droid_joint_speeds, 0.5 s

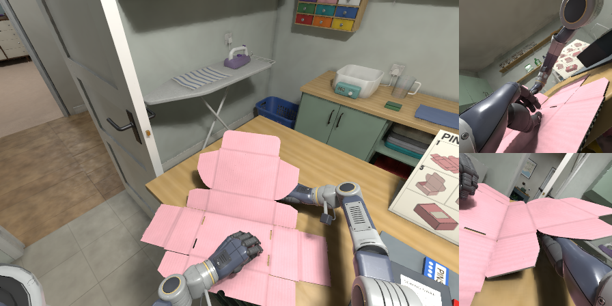R joints 3 49 -4 29 65 -72 -88, 618 -43 834, 4 39 -92, 31 87 38, 29, tips 53 105 74, 27 143 96, 4 153 102, -17 145 98, -40 123 85. L joints 0 -21 -5 96 106 -39 -113, 411 18 869, 58 -53 -62, -46 41 -79, 6, tips 15 -40 122, 21 -61 125, 4 -61 125, -12 -61 121, -27 -63 109. Torso joints 619. Base. Head 14 40. Camera 114 21 1490, 74 18 -65, 24 -97 0

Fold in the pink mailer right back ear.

[0.00, 0.00, 0.00, -0.01, 0.00, 0.00, 0.00, 0.69, 0.007, -0.002, 0.000, 0.000, 0.000, 0.000, 0.000, 0.000, 0.000, 0.000, 0.000, 0.000, 0.000, 0.000, 0.000, 0.01, 0.01, 0.00, -0.02, 0.02, -0.01, -0.02, 0.74, 0.000, 0.020, 0.004, 0.000, 0.000, 0.000, 0.000, 0.000, 0.000, 0.000, 0.000, 0.000, 0.000, 0.000, 0.000, 0.000, 0.000, 0.000, 0.000, 0.00, 0.00]
